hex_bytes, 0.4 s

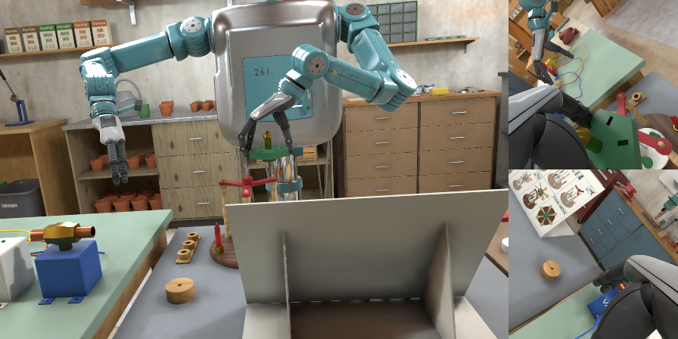R -333 227 961, 0 100 0, 32 0 -95, 96, tips 15 -12 123, 21 106 124, 4 106 125. L 17 203 991, -1 100 2, 100 1 0, 89, tips 15 5 124, 21 -100 126, 4 -98 125. Base. Camera 469, -2 25 97, 100 8 0

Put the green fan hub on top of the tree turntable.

8008008008008008000008008008008008008008008008008FC56D75280F80D8373B3800800800800800800800800800800800800
